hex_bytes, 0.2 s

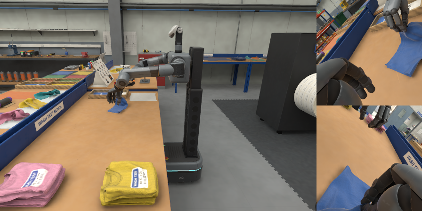R -332 520 1608, -4 99 -12, -33 -13 -93, 0, tips 17 45 121, 24 57 125, 6 55 124, -13 50 121. L -300 462 1314, -7 100 6, 74 9 -67, 36, tips 17 -21 123, 26 -73 125, 6 -73 124, -15 -73 121. Base. Camera 606, 0 35 94, 100 -1 0

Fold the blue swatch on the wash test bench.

7FE8BC81982F7F3800FFF8008008008008008008008008008008008008008008008008008009EE800800800800800800800800800800800800800800800
